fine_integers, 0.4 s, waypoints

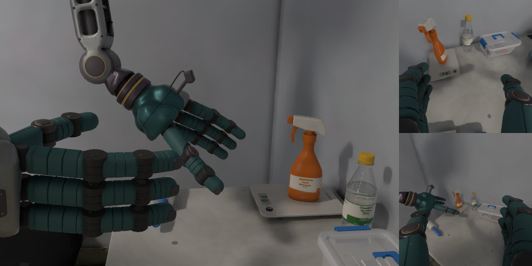R 646 -216 328, 85 53 -7, 52 -85 -10, 202, tips 0 -119 232, 37 116 235, 0 116 235, -37 116 235. L 845 99 170, 77 -22 -59, -28 -96 0, 202, tips 0 120 232, 37 -116 235, 0 -116 235, -37 -117 235. Camera 717 -768 553, 8 94 -34, 100 -9 0
64565,-21584,32783,-19708,-4598,-17837,20170,0,-11902,23208,3685,11634,23473,0,11634,23473,-3685,11634,23473,84458,9932,17038,26720,-3838,13487,20170,0,12008,23174,3685,-11647,23453,0,-11646,23461,-3685,-11730,23479

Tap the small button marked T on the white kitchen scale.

done
